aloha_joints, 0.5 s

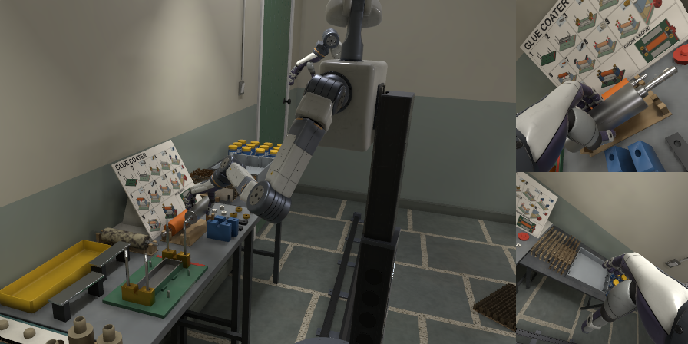R joints 1 70 52 131 87 -111 26, 341 -422 515, 0 0 -100, 100 0 0, 96, tips 15 -12 123, 21 106 124, 4 106 125, -13 107 122, -28 104 102. L joints 14 33 -45 108 -4 -67 59, 515 171 94, 14 1 -99, -99 -9 -14, 41, tips 16 -18 125, 21 -74 126, 4 -74 126, -12 -75 122, -28 -73 109. Torso joints 901. Base. Camera -241 1412 701, 37 -88 -30, -91 -40 4
[0.245, 0.578, -0.777, 1.880, -0.068, -1.166, 1.024, 0.42, 0.016, -0.018, 0.125, 0.021, -0.074, 0.126, 0.004, -0.074, 0.126, -0.012, -0.075, 0.122, -0.028, -0.073, 0.109, 0.023, 1.224, 0.910, 2.279, 1.516, -1.946, 0.454, 1.00, 0.015, -0.012, 0.123, 0.021, 0.106, 0.124, 0.004, 0.106, 0.125, -0.013, 0.107, 0.122, -0.028, 0.104, 0.102, 0.901, 0.000, 0.000, 0.000]

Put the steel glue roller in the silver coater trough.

[0.298, 0.639, -0.729, 2.071, 0.045, -1.345, 0.977, 0.27, 0.017, -0.053, 0.114, 0.020, -0.055, 0.121, 0.004, -0.063, 0.122, -0.012, -0.070, 0.121, -0.027, -0.071, 0.109, 0.025, 1.225, 0.914, 2.279, 1.520, -1.949, 0.454, 1.00, 0.015, -0.012, 0.123, 0.021, 0.106, 0.124, 0.004, 0.106, 0.125, -0.013, 0.107, 0.122, -0.028, 0.104, 0.102, 0.900, 0.000, 0.000, 0.000]
